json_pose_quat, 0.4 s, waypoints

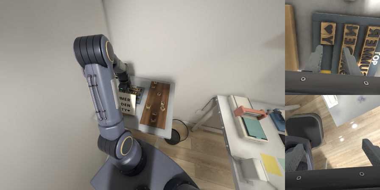R 296 -419 1235, 0 0 -100, 0 -100 0, 110. L 371 445 864, 0 0 -100, 93 37 0, 36. Base. Head 36 52. Camera 32 44 1484, 50 36 -79, 59 -81 0
{"right": {"position": [0.296, -0.419, 1.235], "rotation": [0.000, -1.000, 0.000, 0.001], "gripper": 0.110}, "left": {"position": [0.371, 0.445, 0.864], "rotation": [0.001, 0.561, 0.828, 0.001], "gripper": 0.036}, "base": [0.000, 0.000, 0.000], "head": [0.630, 0.907]}

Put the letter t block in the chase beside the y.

{"left": {"position": [0.432, 0.419, 0.871], "rotation": [0.000, 0.557, 0.830, 0.000]}, "head": [0.628, 0.907]}
